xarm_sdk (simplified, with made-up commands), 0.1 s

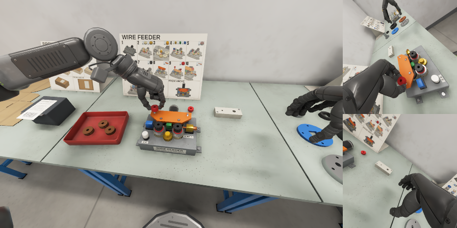R 405 -289 154, -1 7 -100, 100 5 0, 70, tips 15 4 125, 21 89 125, 4 89 126, -13 90 122, -28 91 109. L 471 123 112, 0 0 -100, -17 99 0, 10, tips 16 -30 124, 15 -66 125, 7 -45 63, -10 -43 56, -22 -42 51. Base. Head 8 35. Camera 169 11 394, 69 11 -71, 14 -99 -3
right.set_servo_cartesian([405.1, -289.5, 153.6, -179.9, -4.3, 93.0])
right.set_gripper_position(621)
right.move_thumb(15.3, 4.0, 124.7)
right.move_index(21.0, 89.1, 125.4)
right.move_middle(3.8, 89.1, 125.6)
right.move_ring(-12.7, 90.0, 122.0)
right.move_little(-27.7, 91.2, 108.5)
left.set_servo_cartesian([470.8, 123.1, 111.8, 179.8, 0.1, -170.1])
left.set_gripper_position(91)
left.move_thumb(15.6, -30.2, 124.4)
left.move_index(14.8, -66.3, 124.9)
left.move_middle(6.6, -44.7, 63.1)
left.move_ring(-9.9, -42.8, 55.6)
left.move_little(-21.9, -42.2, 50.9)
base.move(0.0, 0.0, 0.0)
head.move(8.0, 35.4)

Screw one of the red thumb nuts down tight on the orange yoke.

right.set_servo_cartesian([405.4, -287.9, 153.4, -179.9, -4.2, 93.0])
right.move_thumb(15.4, 3.9, 124.7)
right.move_index(21.0, 89.3, 125.4)
right.move_middle(3.9, 89.3, 125.6)
right.move_ring(-12.7, 90.2, 122.0)
right.move_little(-27.7, 91.3, 108.5)
left.set_servo_cartesian([471.2, 124.5, 111.7, 179.8, 0.1, -170.1])
left.set_gripper_position(0)
left.move_thumb(16.8, -42.6, 120.6)
left.move_index(16.6, -53.1, 121.1)
left.move_middle(6.6, -44.7, 63.0)
left.move_ring(-10.0, -43.1, 55.3)
left.move_little(-21.6, -42.2, 50.9)
base.move(-0.2, -0.1, 0.0)
